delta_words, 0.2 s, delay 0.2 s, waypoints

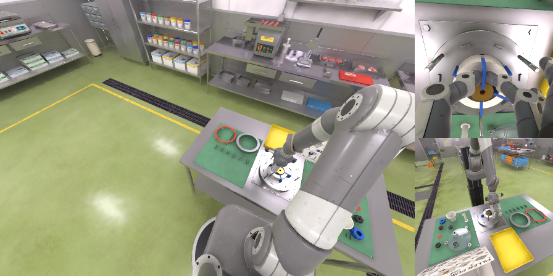R 426 809 393, 4 100 7, 50 -8 86, 1, tips 0 -14 175, 30 95 176, 0 10 178, -30 95 177. Base. Camera 911, 0 80 60, 100 0 0

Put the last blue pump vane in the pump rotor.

R right 2 down 1 near 1 tipright 1 close 1t500505498i500500500m500493497r500500500 B500500500
